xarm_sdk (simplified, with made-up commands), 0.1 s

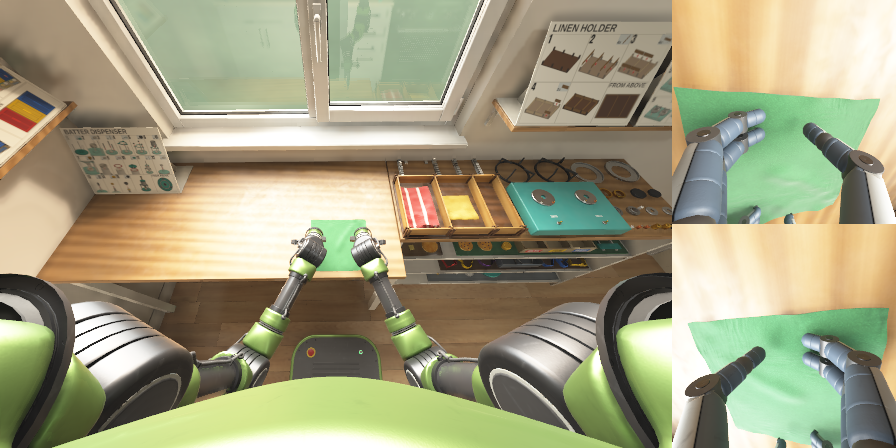R 516 -99 804, 24 -1 -97, -97 4 -24, 40, tips 0 -29 145, 12 28 147, -12 28 147. L 515 78 804, 24 0 -97, 97 2 24, 41, tips 0 30 145, 12 -29 147, -12 -28 147. Base. Head 0 58. Camera 102 0 1646, 53 0 -85, 0 -100 0
right.set_servo_cartesian([515.7, -98.9, 804.5, -166.0, 0.2, -92.5])
right.set_gripper_position(269)
right.move_thumb(0.0, -29.2, 145.3)
right.move_index(11.5, 27.7, 146.8)
right.move_middle(-11.5, 27.7, 146.8)
left.set_servo_cartesian([515.1, 78.4, 804.4, 166.2, 0.2, 91.4])
left.set_gripper_position(277)
left.move_thumb(0.0, 29.7, 145.1)
left.move_index(11.5, -28.5, 146.9)
left.move_middle(-11.5, -28.3, 146.9)
base.move(0.0, 0.0, 0.0)
head.move(-0.1, 58.0)

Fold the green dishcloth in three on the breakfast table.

right.set_servo_cartesian([513.4, -98.9, 802.2, -165.9, 0.2, -92.5])
right.set_gripper_position(268)
right.move_thumb(0.0, -29.2, 145.4)
right.move_index(11.5, 27.6, 146.8)
right.move_middle(-11.5, 27.5, 146.8)
left.set_servo_cartesian([512.9, 78.3, 802.4, 166.1, 0.2, 91.4])
left.move_thumb(0.0, 30.3, 145.0)
left.move_index(11.5, -28.5, 147.0)
left.move_middle(-11.5, -27.9, 146.3)
base.move(0.1, -0.2, 0.0)
